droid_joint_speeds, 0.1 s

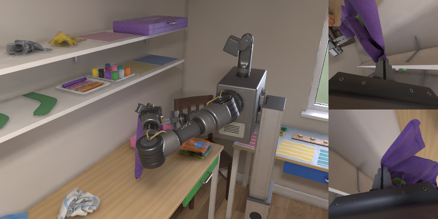R joints 14 16 -61 126 57 -48 -79, 518 -78 378, 93 25 -26, -32 29 -90, 3. L joints 64 61 -66 136 -23 -29 57, 521 155 543, 67 -68 -28, 71 48 51, 4. Torso joints 944. Base. Camera -166 1439 1152, 37 -85 -38, -91 -41 2

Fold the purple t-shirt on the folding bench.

[0.56, 0.53, 0.04, 0.33, -0.60, -0.95, 0.40, 0.96, 0.32, 0.03, -0.29, -0.16, -0.19, 0.13, 0.12, 1.00, -0.005, 0.000, 0.000, 0.00]
